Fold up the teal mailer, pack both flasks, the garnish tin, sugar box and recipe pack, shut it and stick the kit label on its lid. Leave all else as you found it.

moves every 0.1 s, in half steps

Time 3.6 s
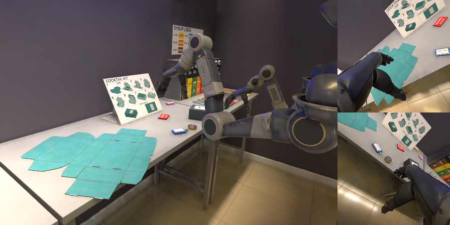C518 R597578523500600500417500556096t515488623i521606624m504606625r487607622l472604602e656593503 L510548471500600499582499443096t515512623i521394624m504394625r487393622l472396602e549563422

R500498496 L500498496
B503501500
R500498498 B510505500
B519510500
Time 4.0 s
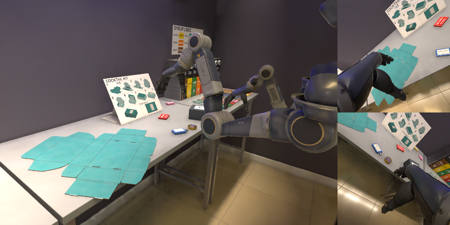C518 R595578523500600500417500556096t515488623i521606624m504606625r487607622l472604602e654593503 L508547472500600499582500443096t515512623i521394624m504394625r487393622l472396602e547563422

B529515500
B537520500
B544523500
B549526500
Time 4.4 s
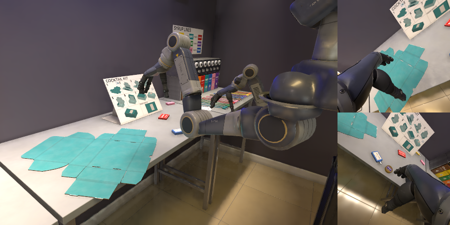C518 R575578525500600500417501556096t515488623i521606624m504606625r487607622l472604602e637593505 L487548474501600499582499443096t515512623i521394624m504394625r487393622l472396602e529563424

B552527500
B553528500
B552527500
B550526500
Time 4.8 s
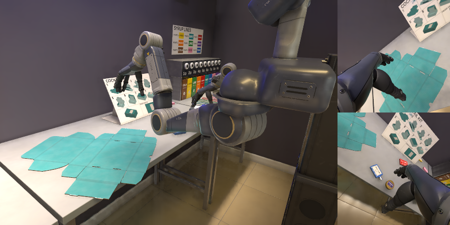C518 R549578529501600500417501556096t515488623i521606624m504606625r487607622l472604602e611593508 L461548477501600499582499443096t515512623i521394624m504394625r487393622l472396602e504563427

B546524500
B540521500
L504498496 B532517500
B524513501
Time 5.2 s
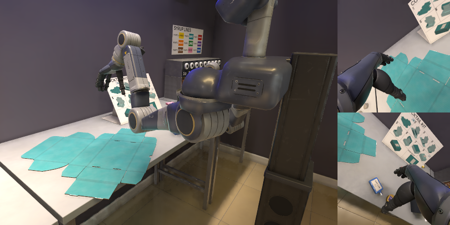C518 R530578531501600500417501556096t515488623i521606624m504606625r487607622l472604602e591593510 L443548479501600499582499443096t515512623i521394624m504394625r487393622l472396602e484563430

B515508500
hold
hold
L506500497 B500500500
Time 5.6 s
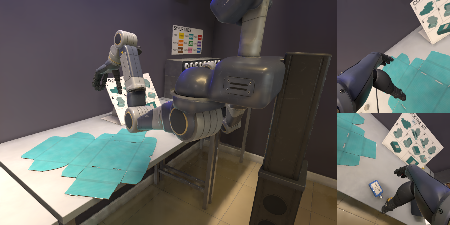C518 R528578531500600500417500556096t515488623i521606624m504606625r487607622l472604602e587593511 L441547479500600499582499443096t515512623i521394624m504394625r487393622l472396602e480563430

L505516490500496500500
L500538482500490500500
L505558470500482500500
L516568462500478500500
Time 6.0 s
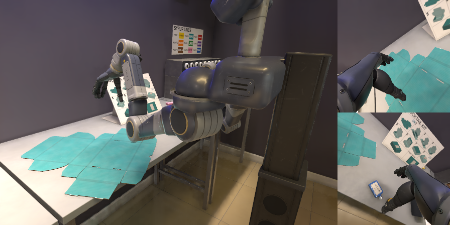C518 R527578531501600500417501556096t515488623i521606624m504606625r487607622l472604602e587593511 L442557475500600499587499451096t515512623i521394624m504394625r487393622l472396602e481570428

L521574458500478502500
L521578458500478502500
L519578458500476500500
L517578458500476500500
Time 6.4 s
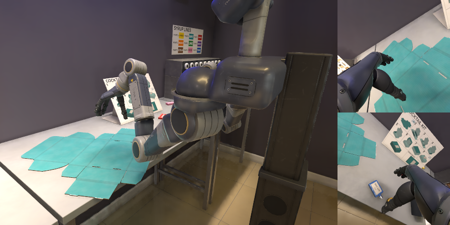C518 R528578531500600500417501556096t515488623i521606624m504606625r487607622l472604602e587593511 L446574467499600500595501468096t515512623i521394624m504394625r487393622l472396602e487586420

L516578460500478502500
L518578460500478502500
L516578464500478500500
L514578467500482500500
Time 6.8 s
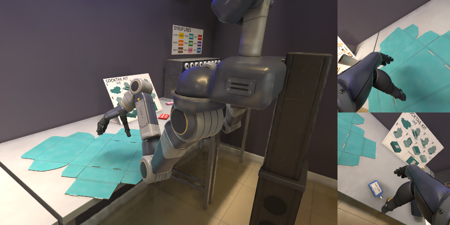C518 R528578531500600500417501556096t515488623i521606624m504606625r487607622l472604602e587593511 L450592459499600500599501483096t515512623i521394624m504394625r487393622l472396602e495599409

L509582477500488500500
L505582487500494500500
L503568494
L502548498
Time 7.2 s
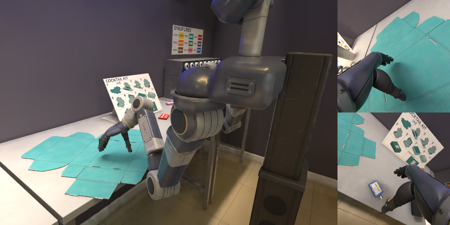C518 R528578531500600500417501556096t515488623i521606624m504606625r487607622l472604602e587593511 L451608457498600500599502487096t515512623i521394624m504394625r487393622l472396602e502607399

L502526498
hold
hold
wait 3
L498498496
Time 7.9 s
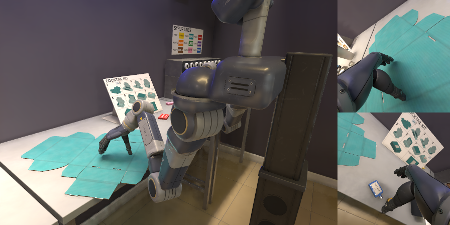C518 R528578531500600500417501556096t515488623i521606624m504606625r487607622l472604602e587593511 L451610457498600500599502487096t515512623i521394624m504394625r487393622l472396602e503608397

hold
L500498496
hold
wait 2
L500502498
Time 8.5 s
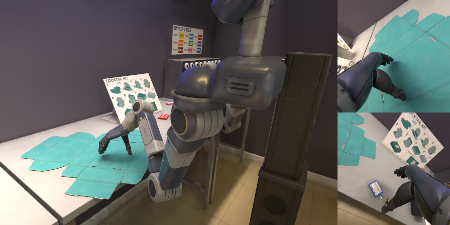C518 R528578531500600500417501556096t515488623i521606624m504606625r487607622l472604602e587593511 L451610457498600500599502487096t515512623i521394624m504394625r487393622l472396602e503608397

L500504498500498500500
L498506496
L498506496
L498506498
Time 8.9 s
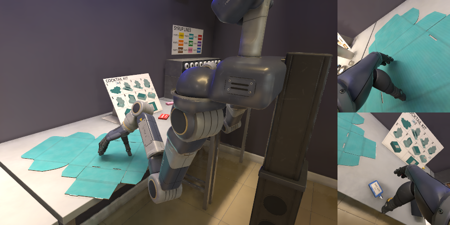C518 R528578531500600500417501556096t515488623i521606624m504606625r487607622l472604602e587593511 L451611456498600500599501488096t515512623i521394624m504394625r487393622l472396602e504608397

L500506498
L500506498
L498504496
L498504496
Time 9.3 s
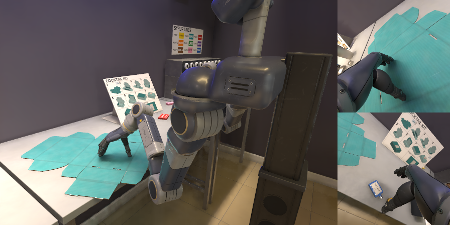C518 R528578531500600500417501556096t515488623i521606624m504606625r487607622l472604602e587593511 L450613456498600500599502488096t515512623i521394624m504394625r487393622l472396602e504609396

L500506496
L500506498
L500506498
L498506498
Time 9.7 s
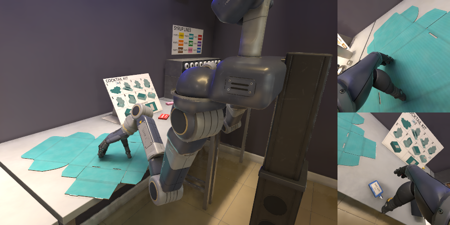C518 R528578531500600500417501556096t515488623i521606624m504606625r487607622l472604602e587593511 L450614456498600500599501488096t515512623i521394624m504394625r487393622l472396602e504609395

L498506498
hold
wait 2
L500504496
L500506496
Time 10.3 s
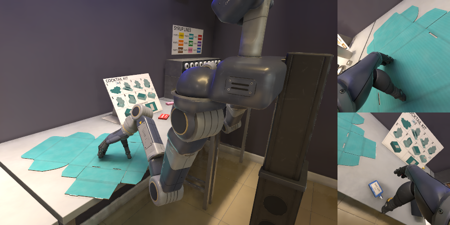C518 R528578531500600500417501556096t515488623i521606624m504606625r487607622l472604602e587593511 L450615456498600500599502488096t515513623i521394624m504394625r487393622l472396602e505609395

hold
hold
L500508498
L500508496
L505506492500502498500
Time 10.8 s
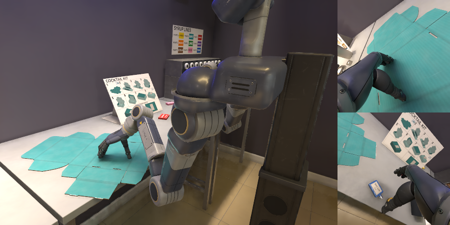C518 R528578531500600500417500556096t515488623i521606624m504606625r487607622l472604602e587593511 L450615456498600500599502488096t515513623i521394624m504394625r487393622l472396602e505609395

L509506491500504498500
L514508485498508498500t500499500
L518508482498512500500t499500500
L520508480500512500500
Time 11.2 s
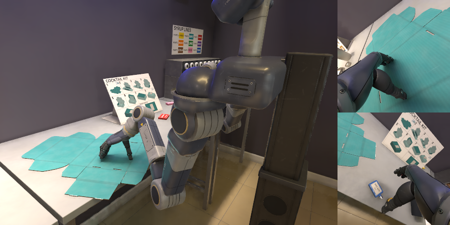C518 R528578531500600500417501556096t515488623i521606624m504606625r487607622l472604602e587593511 L453615454498600500598502482096t518510624i521394624m504392625r487393622l472396602e506610392

L522508480500512500500t497502499m500502501
L522508480498514500500t496502499
L520508480498514500500t496503499
L520508480498512500500t496503499m500503501
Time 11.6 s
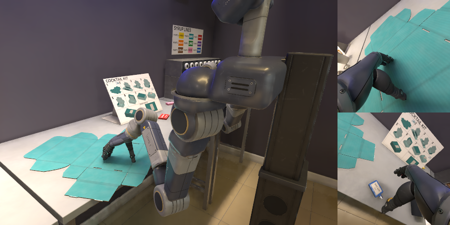C518 R528578531500600500417501556096t515488623i521606624m504606625r487607622l472604602e587593511 L457615451498600500596502473096t516511623i521394624m504391625r487393622l472396602e509612388

L520508480498512500500t496503499m500504501
L522508480500514498500m500504501
L522508480500514498500m500505501
L520508480498514500500
